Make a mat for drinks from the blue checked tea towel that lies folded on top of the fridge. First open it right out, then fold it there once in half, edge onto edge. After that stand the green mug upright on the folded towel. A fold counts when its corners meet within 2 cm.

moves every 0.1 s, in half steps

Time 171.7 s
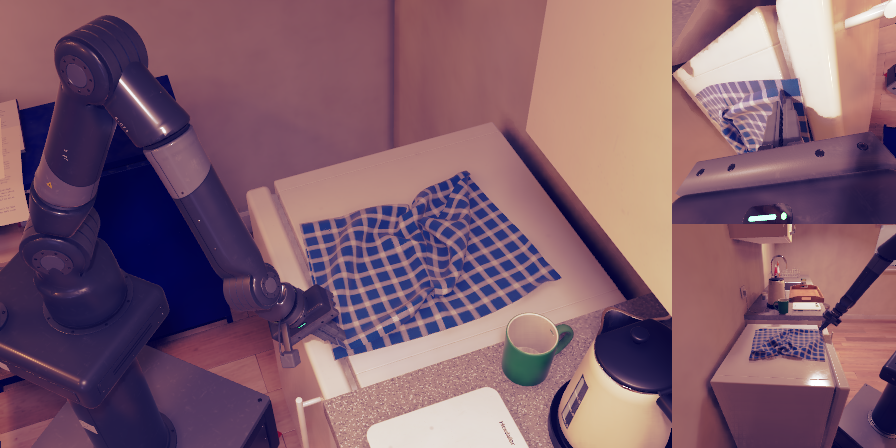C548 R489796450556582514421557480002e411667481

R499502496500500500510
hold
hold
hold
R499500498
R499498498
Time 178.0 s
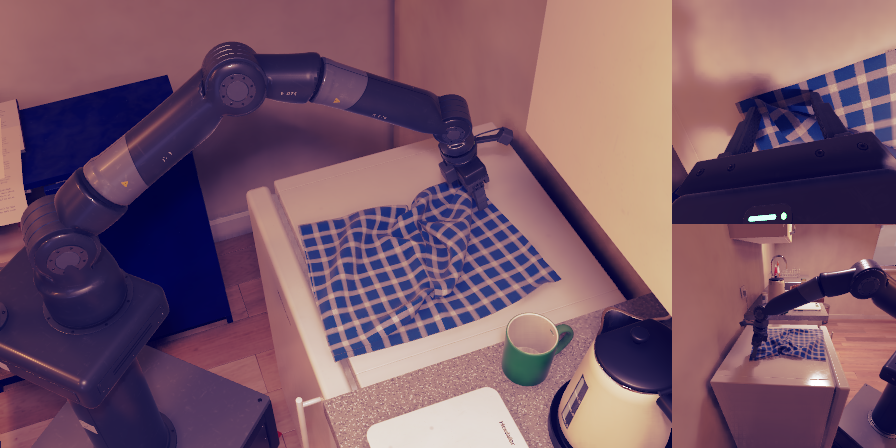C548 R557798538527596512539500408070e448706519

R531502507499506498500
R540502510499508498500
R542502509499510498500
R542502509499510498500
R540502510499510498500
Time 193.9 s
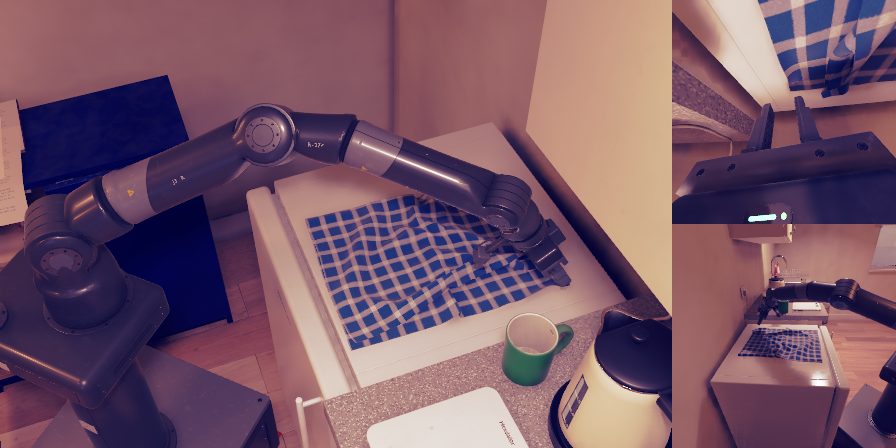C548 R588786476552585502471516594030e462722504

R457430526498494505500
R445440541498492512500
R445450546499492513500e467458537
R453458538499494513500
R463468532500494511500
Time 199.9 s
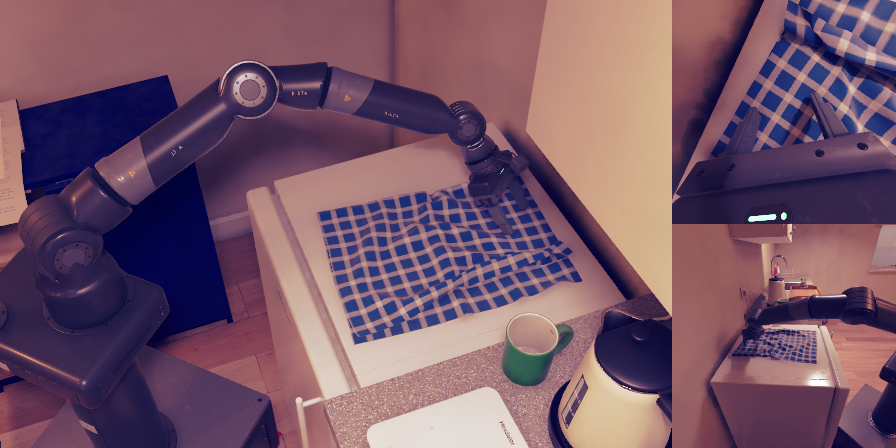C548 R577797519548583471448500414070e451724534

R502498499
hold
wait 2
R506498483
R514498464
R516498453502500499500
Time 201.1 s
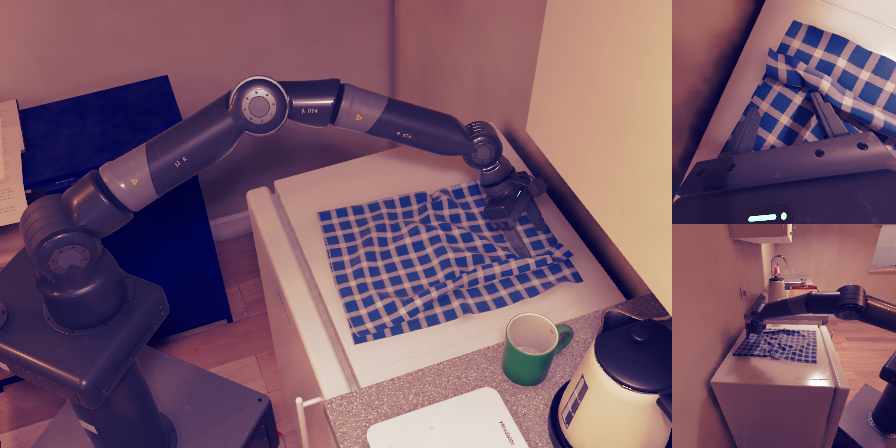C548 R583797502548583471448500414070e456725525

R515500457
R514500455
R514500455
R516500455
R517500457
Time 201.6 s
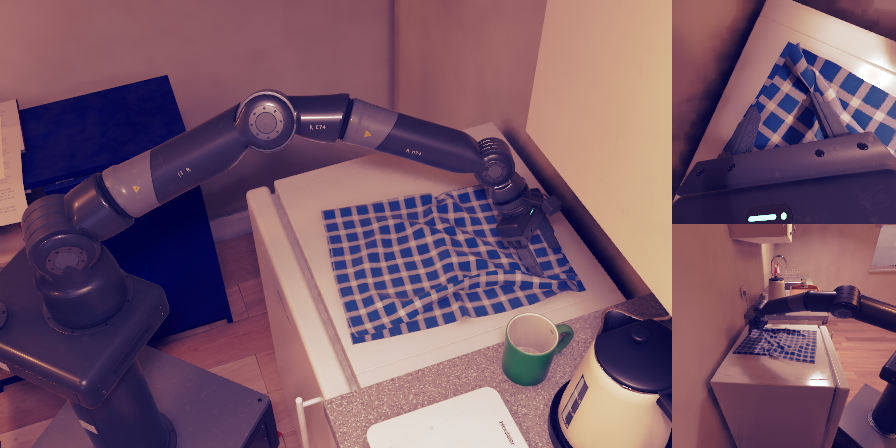C548 R587797491548583471448500414070e460727517

R514500455
R516498455
R516500455
R516500455
R515500457
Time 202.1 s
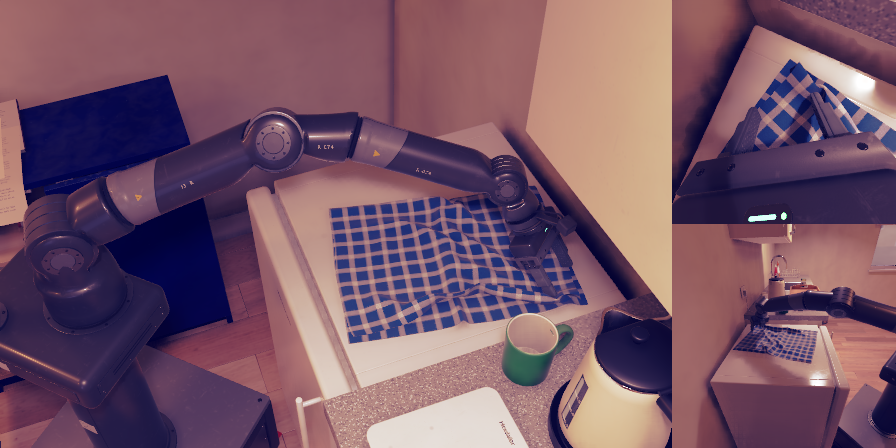C548 R591797479548583471448500414070e464731508

R515496457
R513492456
R510482460
R504472466
R491456484
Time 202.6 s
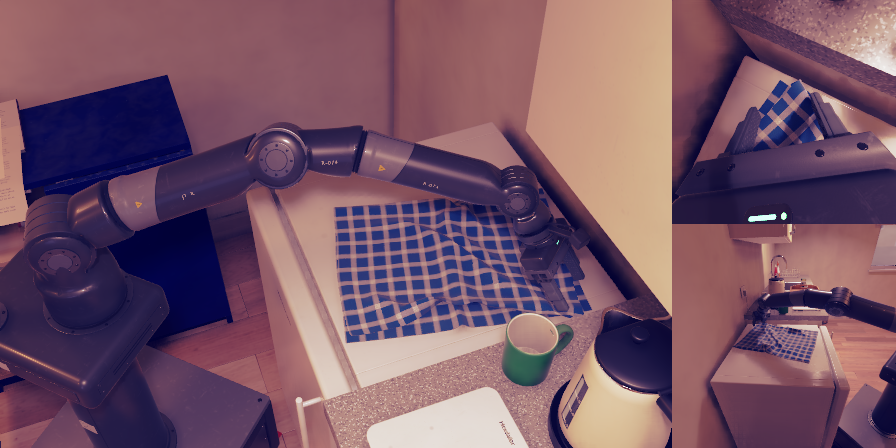C548 R593793469548583471448500414070e466733500

R474444506503502501510
R451436528509510507500
R427444538517524515500
R407458552526538522500
R393474560533550530500
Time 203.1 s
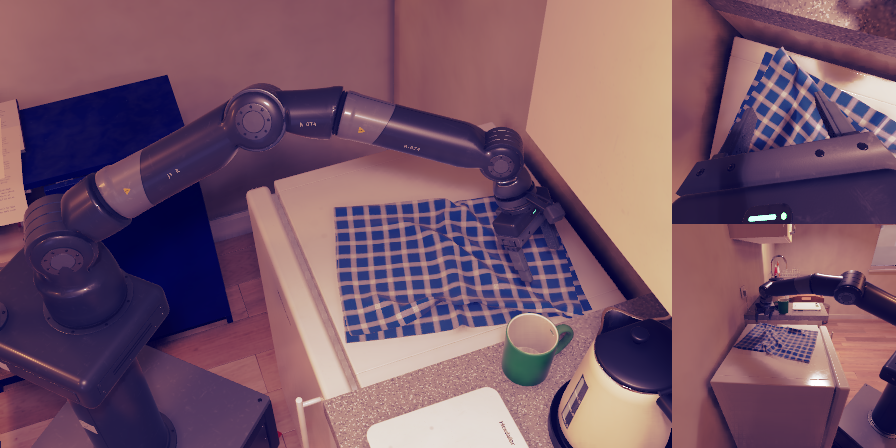C548 R576780478533591476432505426080e458716506

R390482563536554531500
R396484563533552530500
R408484556530544527500
R422488548527536524500
R439490537523530519500
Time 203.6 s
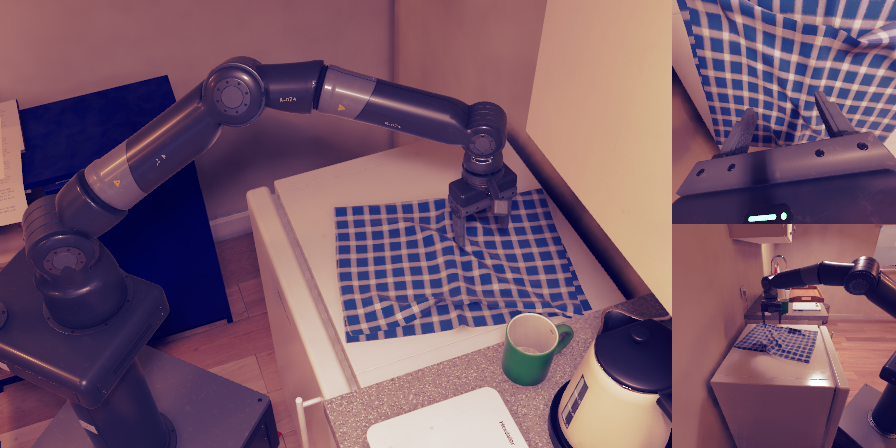C548 R554776492507600493410504457080e451705510

R455492529517522515500
R474496517508512510500
hold
R498500501501502502500
hold
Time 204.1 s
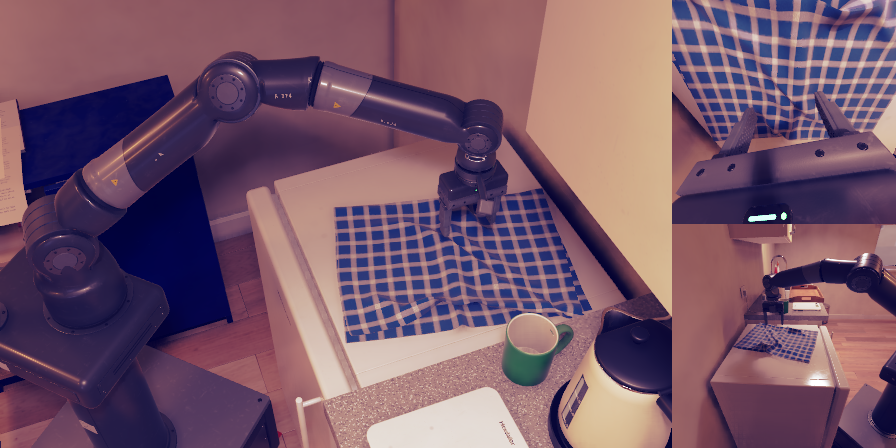C548 R548775496500600500406500467080e449703510

hold
R495504530500506500495e493502525
R489508565499512498500
R483512597499518498500
R481510604500520500505
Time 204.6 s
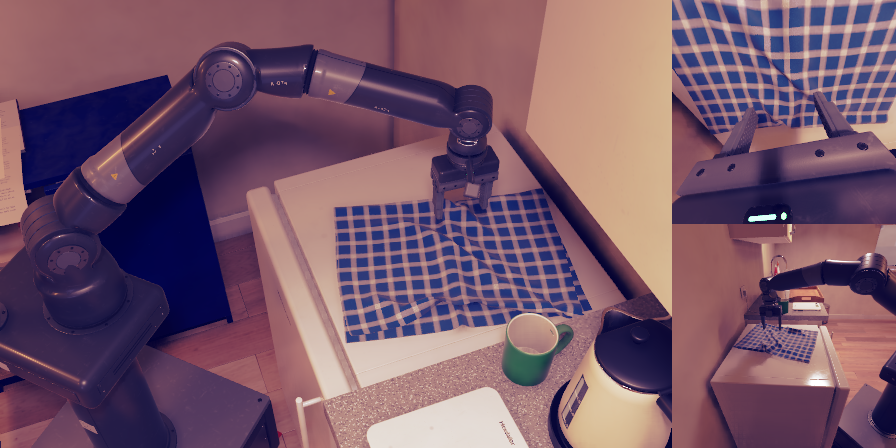C548 R545777510501600500403501477075e447703517

R481512602500520500500
R484510588498518501500
R489508569500514500500
R492506551500508500500
R496502527500504500500
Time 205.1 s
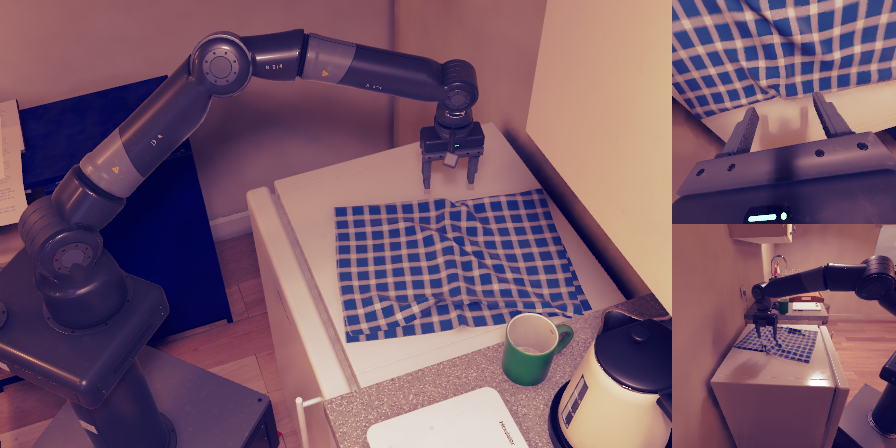C548 R542779529500600500401500489075e443704527

R498500512500502500500
hold
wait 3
R506526498500500500493
R512552497
R513568499
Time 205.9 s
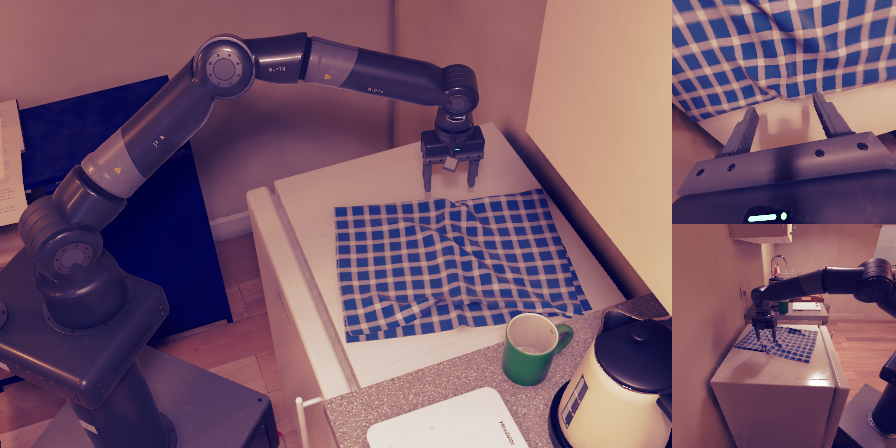C548 R543784529500600500401500489075e445707528

R510564498
R506556498
R502544499
R500524500
hold
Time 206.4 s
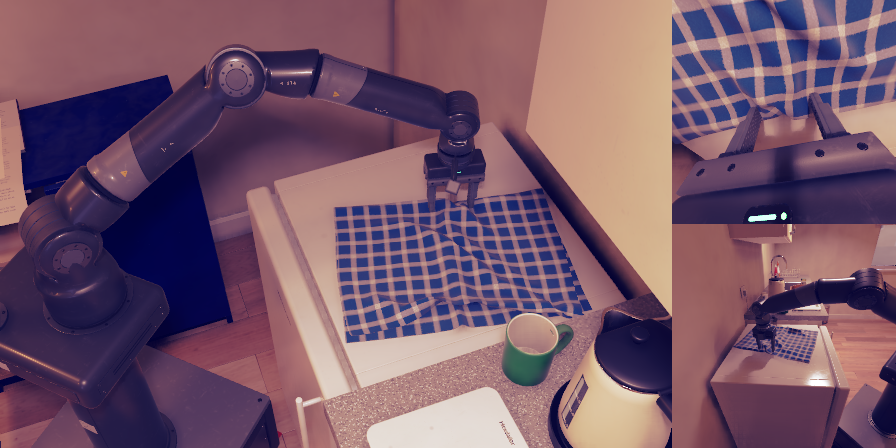C548 R545797529500600500401500489068e448712529

hold
hold
R499500503
R499502503
R501504502
R500504500503500501500
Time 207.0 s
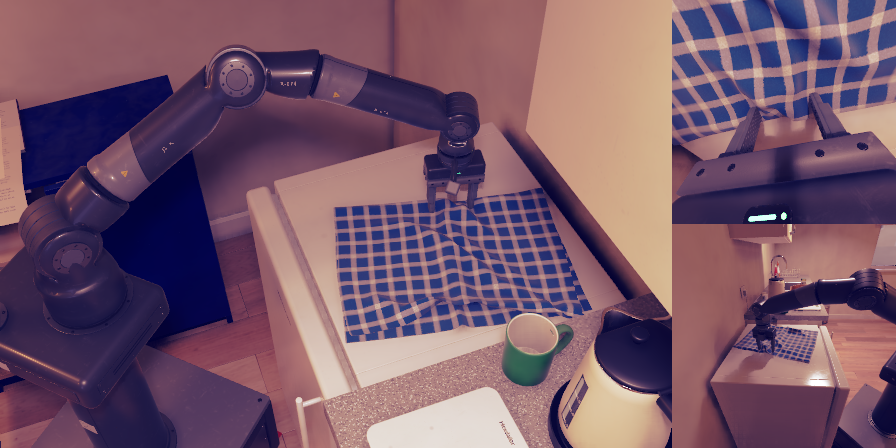C548 R545798529500600500401500489068e448712529

R500504500
R500504500500500500500
R500504500
R500504500
R500504500
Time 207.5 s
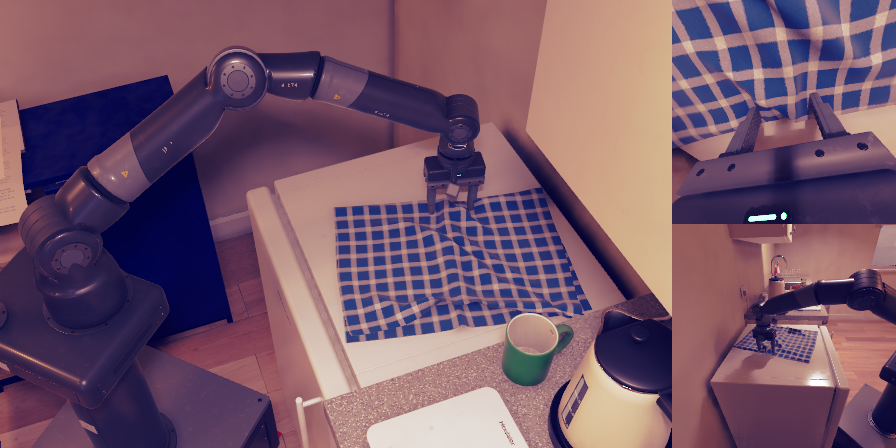C548 R545799529500600500401500489068e448713529

R500504500
R500500500
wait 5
R499502498500500500507
R499502498500500500517
R497502499
R496502500501500502525
R493502499
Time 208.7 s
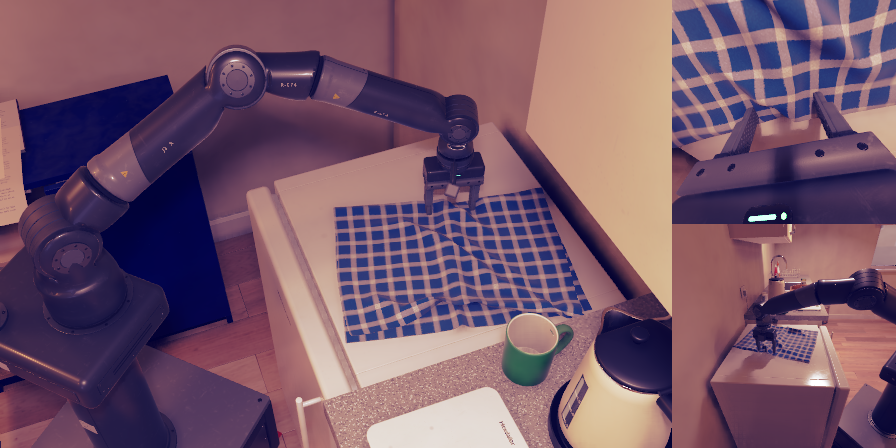C548 R544799529500600500401500489077e448712529

R490502497
R488502498
R485502500
R480502508498494501500
R475502519498488501500
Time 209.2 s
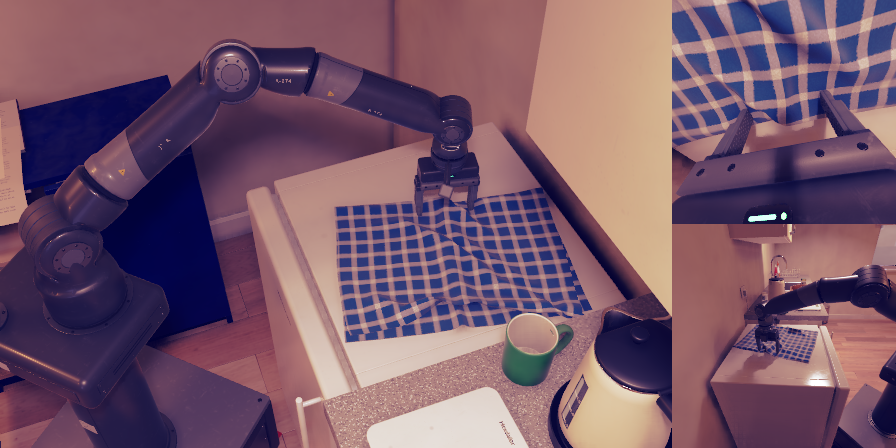C548 R542799529500600501401500489093e445709530

R474502526501486502500
R474502526501484502500
R475502523501484502500
R478498522498486501500
R486476514
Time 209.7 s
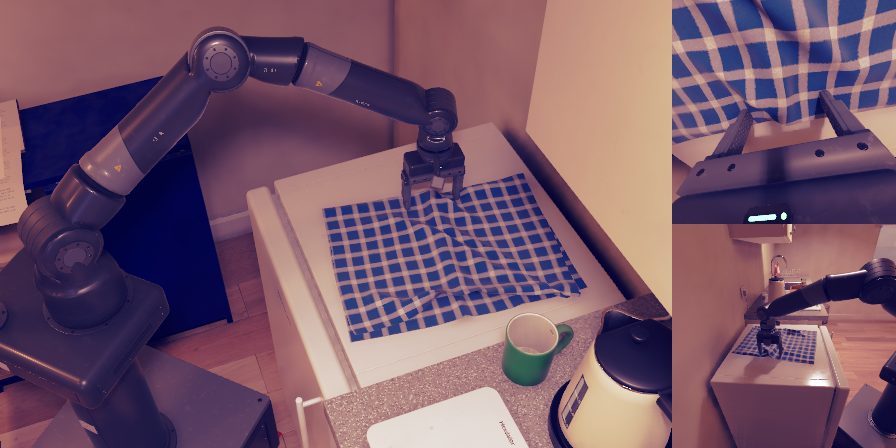C548 R535799535500600500403500475093e441705533

R495448504501498502490
R500422489501500502467
R500416474500498500500
R500426446500496500500
R500446414
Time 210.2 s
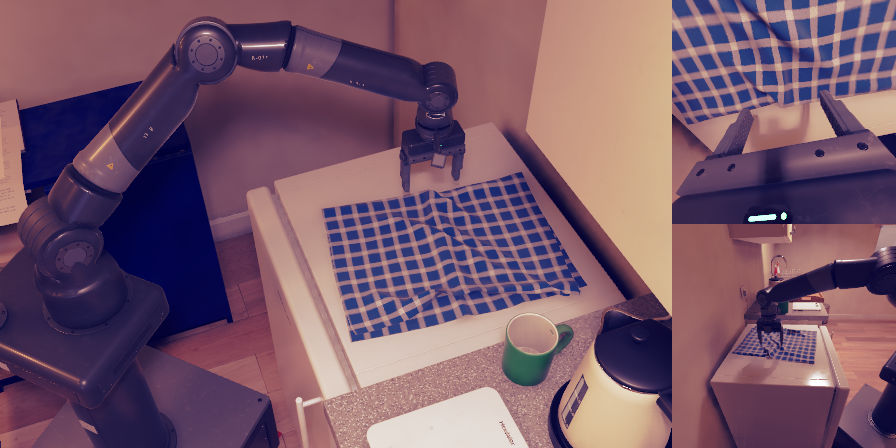C548 R534782530500600500404500473088e437698528

R499460395501496502500
R498462393500494500500
R498466397
R499468406500496500500
R499474416
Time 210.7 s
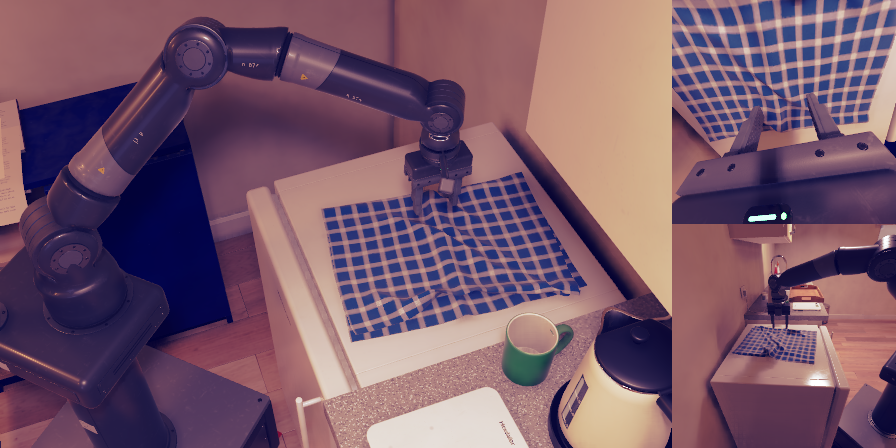C548 R534772504500600500405500469060e437691516

R500476429500498500500
R499482444500498500500
R498486458
R499492477500498500500
hold
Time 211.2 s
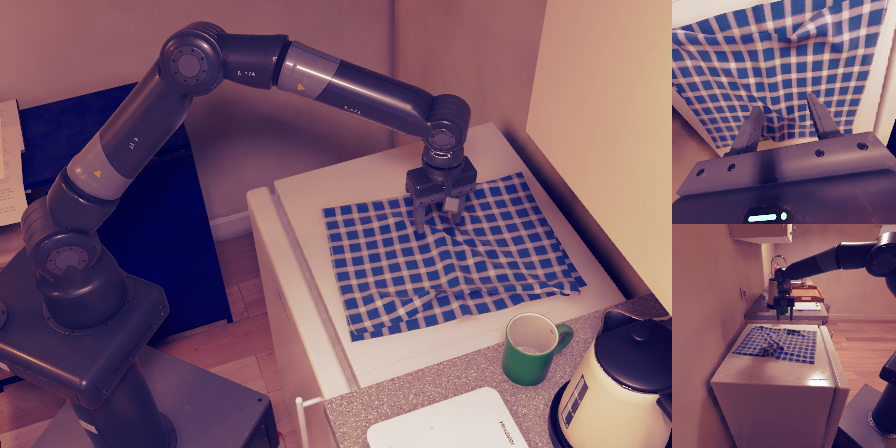C548 R534768490500600501405500467060e437689510

hold
hold
R520506496506518493480
R542514492514538486500
R564522483522556478500
R578526480527566472500
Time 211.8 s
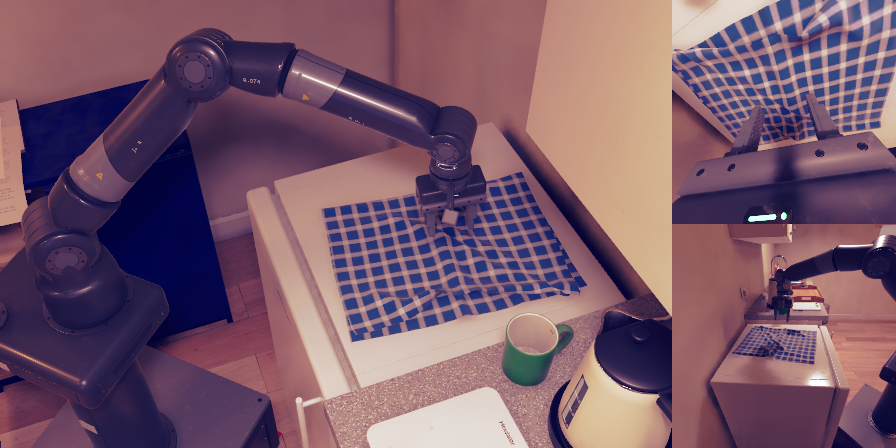C548 R541770489509599508401510490054e440691508

R585528477530574468500
R587528476530576468500
R588526473530576468500
R590524471530576468500
R585524470530574468500e523530504
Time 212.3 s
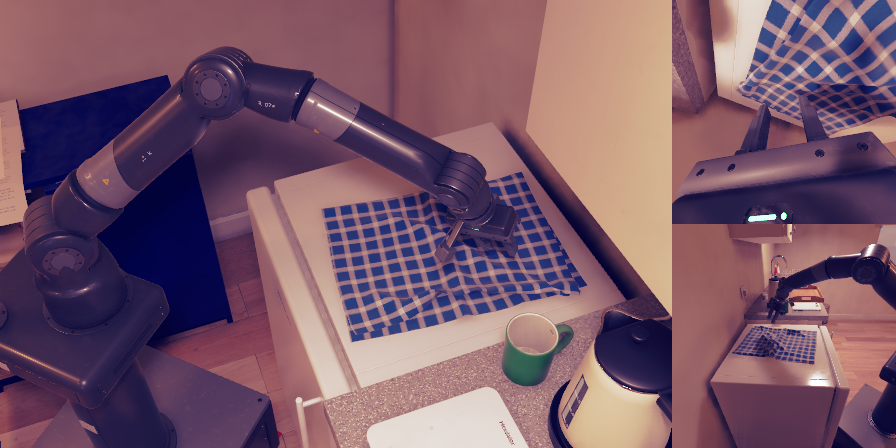C548 R564777482544588516423528558040e447697504

R579522473527570470500
R569520474524560473500
R558516477519552477500
R545512482515540483500
R533508491512530487500
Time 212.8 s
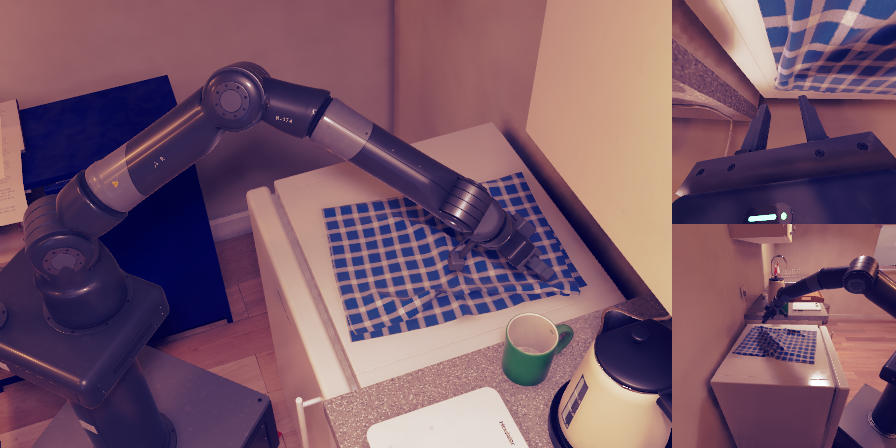C548 R580782476566575504468523592040e452706506

R520504490507518491500
hold
hold
hold
R492498529500500506505
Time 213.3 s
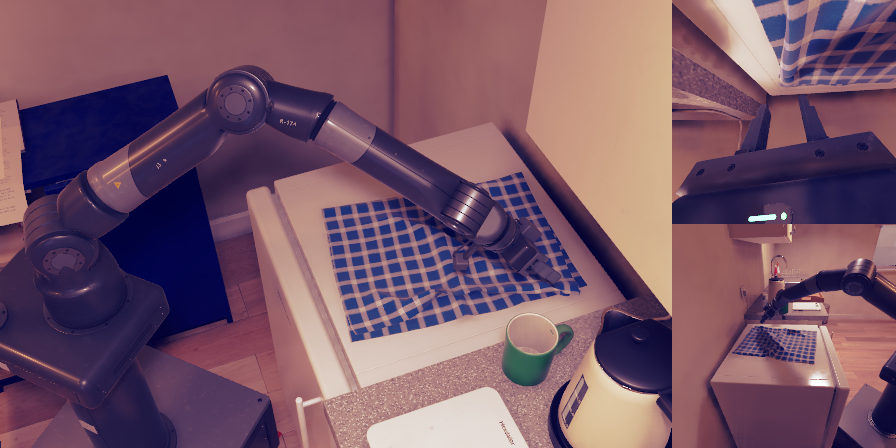C548 R583783475569572501476522595040e453707507

R485494560502502510500
R479490592504502516500
R475488605506502519500
R474490618506502521500
R472492619504502522500
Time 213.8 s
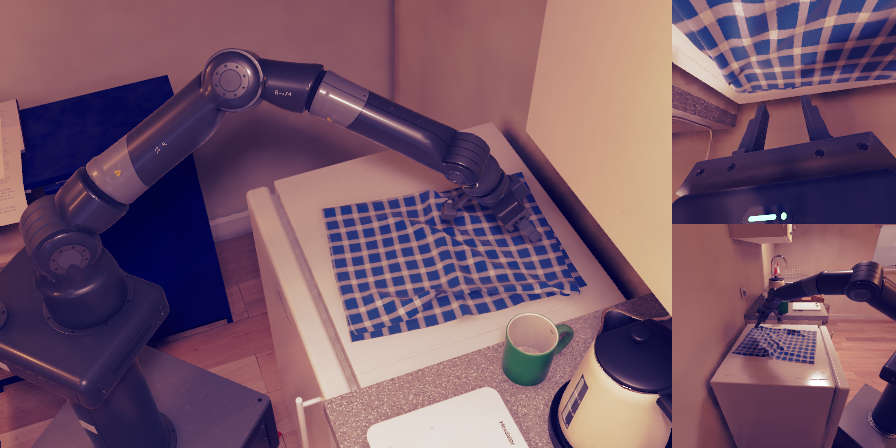C548 R577780501557582504475513596045e449708521

R472498619504502522500
R474504618504502522500
R476512613504502522500
R478516608504502522500
R480516594506502519500
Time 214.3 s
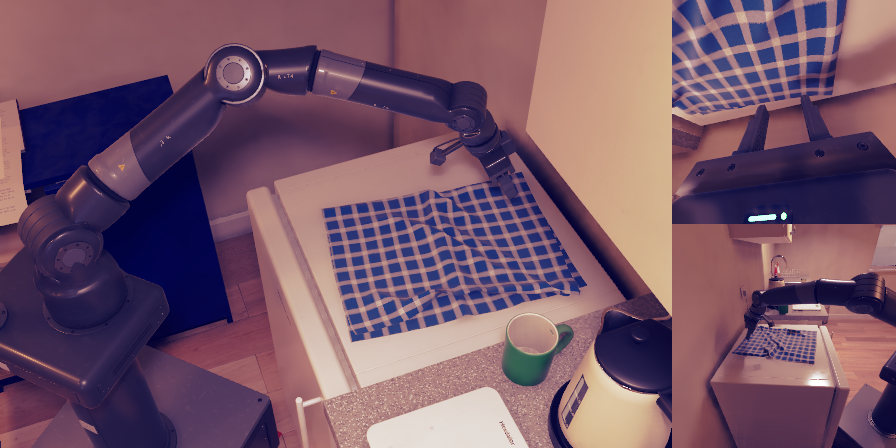C548 R571782527542590506475505597045e447715533

R483514580504502516500
R488512561503502512500
R491508547502500510500
R495504526
hold
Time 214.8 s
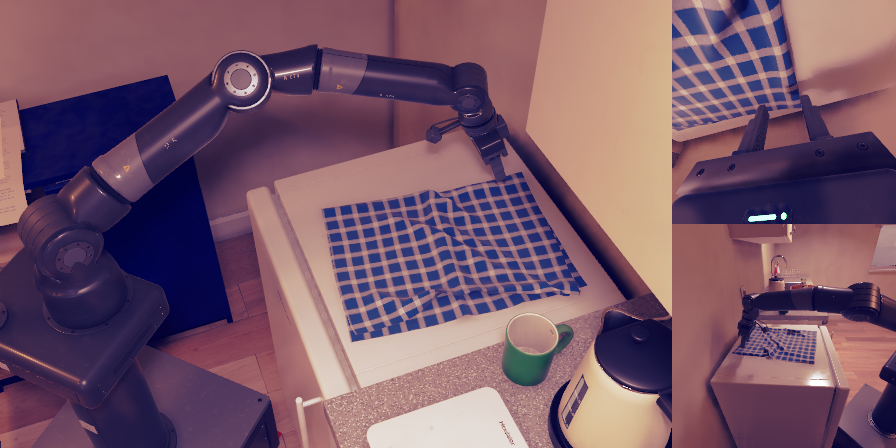C548 R568785543533594508475501597045e449721536

hold
hold
R509514507502500499496
R517530515
R517542515
R511540511502500499506
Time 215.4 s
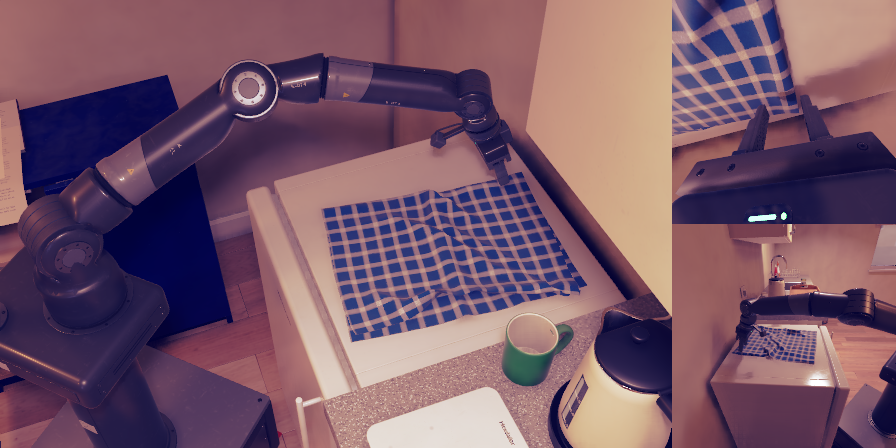C548 R571791545533594509475500597045e451725535

R506536504
R503528501
R500516500
hold
hold
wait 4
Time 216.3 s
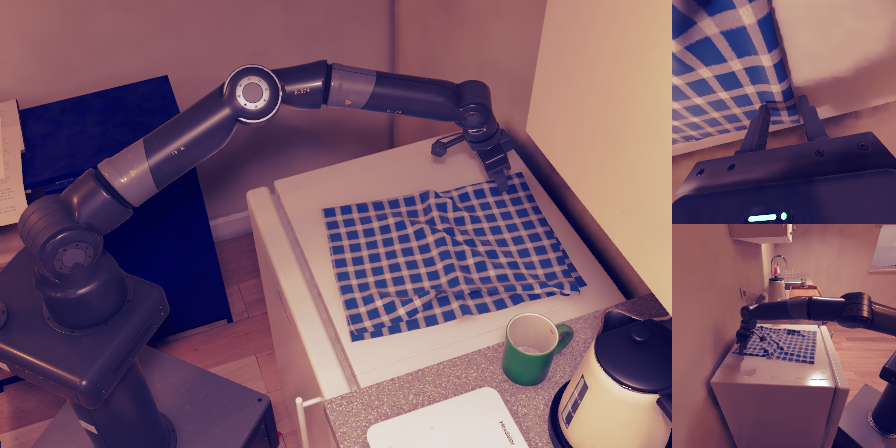C548 R571796545533594509475499597041e452728535

R500504500497500499500
R500506500
R500506500
R499504498
R500504500
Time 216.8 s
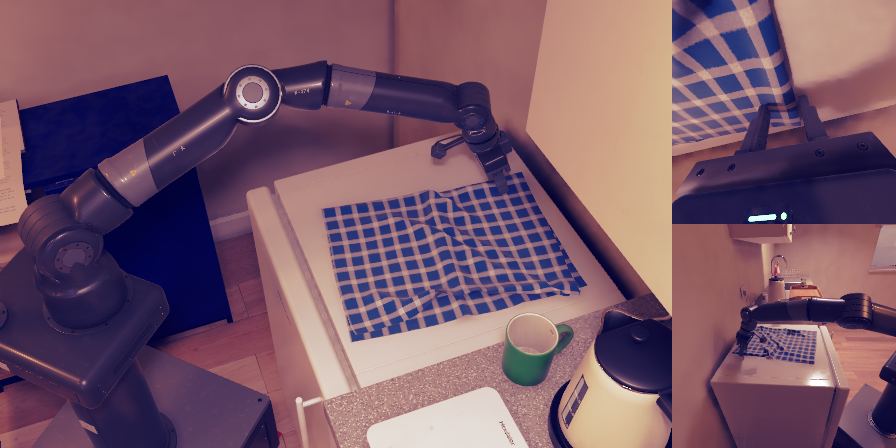C548 R571797545533594508475500597041e452729536

R500504500
R500504500
R500504500
R500500500
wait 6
R498500501501500502491
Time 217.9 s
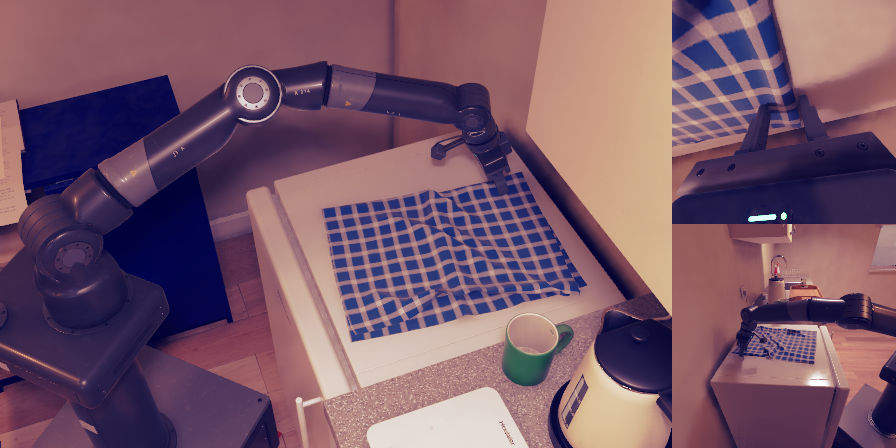C548 R571798545533594508475500597041e452729536

R499500503501502502482
R498500505
R497500510500500500475
R498500512
R498500512500500500490
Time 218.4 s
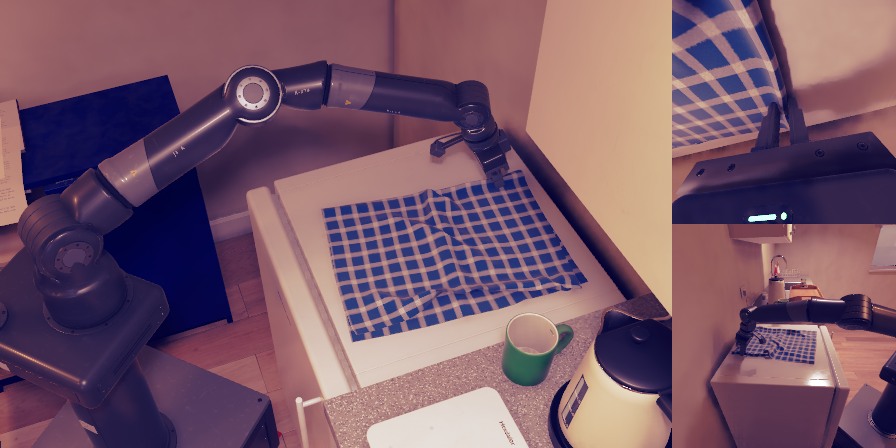C548 R571798547533594508476500597011e452729536

R497500510500500500493
R497500510500500500495
R496504510
R496504512
hold
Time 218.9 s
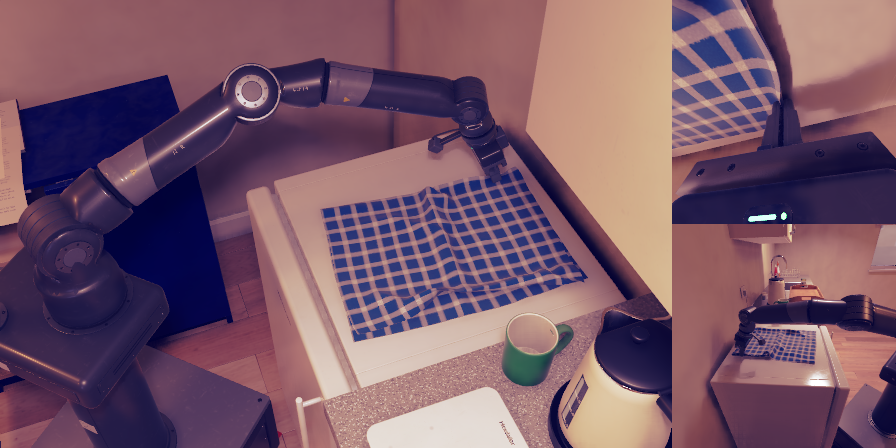C548 R570798550533594508476500597003e451729537

R500502504
hold
hold
hold
R500498500503500501509
R499496503503498501521
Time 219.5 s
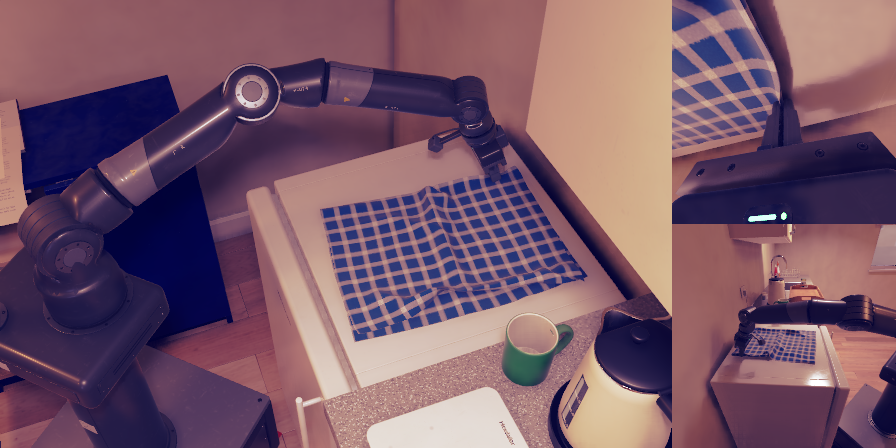C548 R570798550532594509476499597003e451729537

R500498504
R499498507500500500525
R498498512
R497496514
R496494517
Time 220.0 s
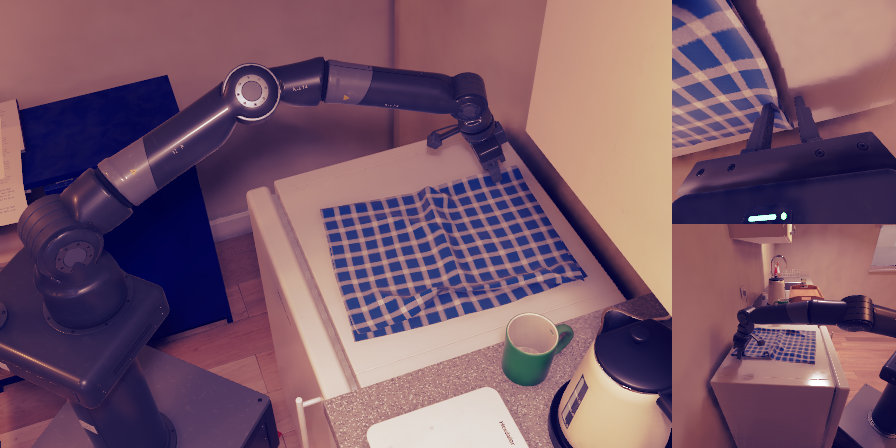C548 R569797553532594509475499597030e451730538

R495488515
R496482517
R496474512500500500510
R492458501
R491446482499500498520
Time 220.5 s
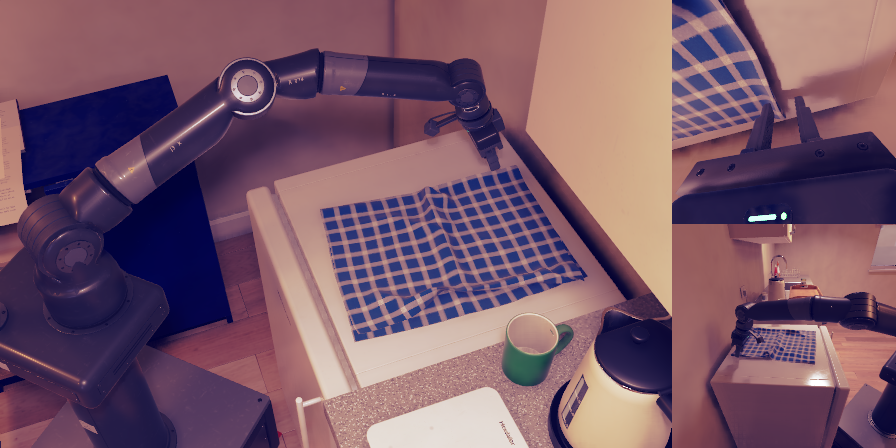C548 R568790555533594509475499597030e450727539

R496446452498498494500
R504456423496496491500
R515472397497494488500
R523486385496494484500
R526494376493494483500
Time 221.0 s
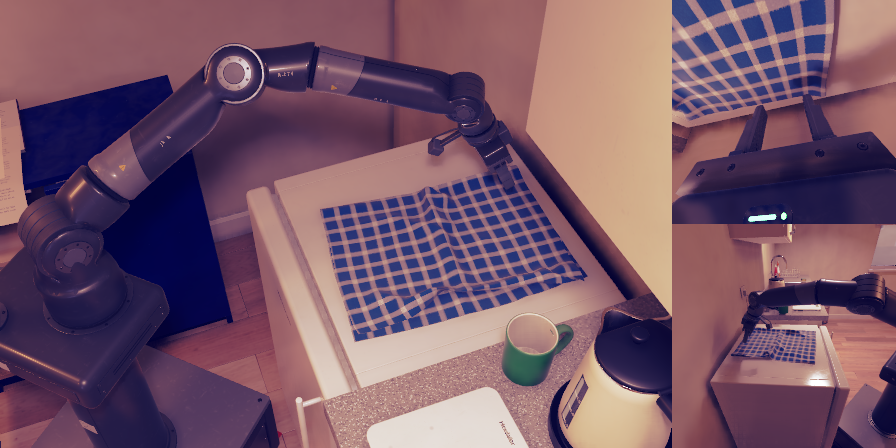C548 R570782535541591508472504596050e447715533

R524494376493494483500
R524494376494494485500e510478455
R525494378494494485500e513482452
R524494383496494484500e515484447
R522494388496494484500
